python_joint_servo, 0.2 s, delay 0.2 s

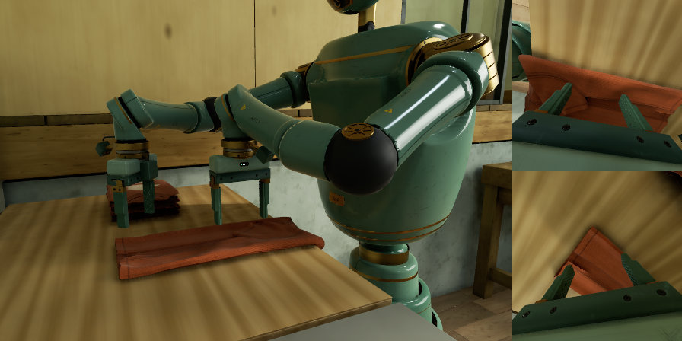R joints 82 4 -66 53 101 -118 -59, 611 -56 878, 1 0 -100, -61 -80 -1, 86. L joints 74 21 -73 109 118 -132 40, 421 52 883, -1 0 -100, 100 0 -1, 86. Torso joints 278. Base. Camera 663 705 1111, -38 -90 -19, -92 39 -1
right.servo_j([1.425, 0.069, -1.150, 0.928, 1.765, -2.055, -1.035])
right.gripper.move(0.086)
left.servo_j([1.287, 0.363, -1.269, 1.908, 2.053, -2.305, 0.705])
left.gripper.move(0.086)
torso.move(0.278)
base.move(0.000, 0.000, 0.000)

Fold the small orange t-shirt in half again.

right.servo_j([1.433, 0.100, -1.159, 0.944, 1.785, -2.057, -0.766])
right.gripper.move(0.078)
left.servo_j([1.287, 0.353, -1.211, 1.755, 2.023, -2.305, 0.545])
left.gripper.move(0.078)
